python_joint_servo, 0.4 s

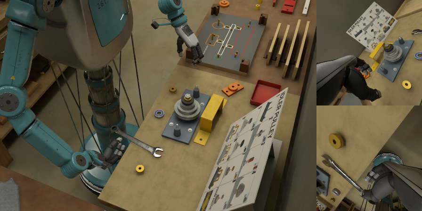R joints -6 47 -28 65 121 -60 55, 261 -291 862, 17 98 0, 0 0 -100, 27, tips 15 25 125, 24 68 125, 6 68 125. L joints 64 39 -99 121 21 -69 77, 384 89 1012, 0 0 -100, -94 34 0, 58, tips 15 -10 125, 24 -83 125, 6 -83 125. Torso joints 489. Base. Camera 730 -896 1899, -30 60 -74, 91 40 -4
right.servo_j([-0.109, 0.823, -0.488, 1.140, 2.106, -1.040, 0.957])
right.gripper.move(0.027)
right.move_thumb(0.015, 0.025, 0.125)
right.move_index(0.024, 0.068, 0.125)
right.move_middle(0.006, 0.068, 0.125)
left.servo_j([1.123, 0.679, -1.723, 2.117, 0.374, -1.197, 1.350])
left.gripper.move(0.058)
left.move_thumb(0.015, -0.010, 0.125)
left.move_index(0.024, -0.083, 0.125)
left.move_middle(0.006, -0.083, 0.125)
torso.move(0.489)
base.move(0.000, 0.000, 0.000)

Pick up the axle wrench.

right.servo_j([-0.098, 0.802, -0.516, 1.204, 2.063, -0.980, 1.027])
left.servo_j([1.123, 0.679, -1.723, 2.118, 0.374, -1.197, 1.351])
left.move_index(0.024, -0.084, 0.125)
left.move_middle(0.006, -0.082, 0.125)
